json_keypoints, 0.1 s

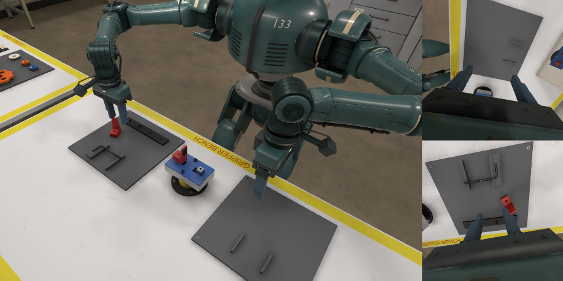R 434 -286 908, 0 0 -100, 7 -100 0, 42. L 429 225 982, 1 0 -100, 100 0 1, 85. Base. Camera 825 345 1459, -60 -42 -68, -59 80 3
{"right": {"points": [433.5, -286.7, 1027.7, 431.7, -255.5, 907.7, 436.2, -317.5, 907.6]}, "left": {"points": [428.5, 225.4, 1102.1, 481.9, 225.6, 982.4, 376.7, 225.3, 981.7]}, "base": [0.0, 0.0, 0.000]}

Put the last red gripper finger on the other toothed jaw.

{"right": {"points": [434.3, -303.2, 1025.2, 428.3, -272.6, 905.2, 441.4, -333.4, 905.1]}, "left": {"points": [428.6, 225.3, 1102.1, 481.9, 225.6, 982.4, 376.8, 225.3, 981.7]}}
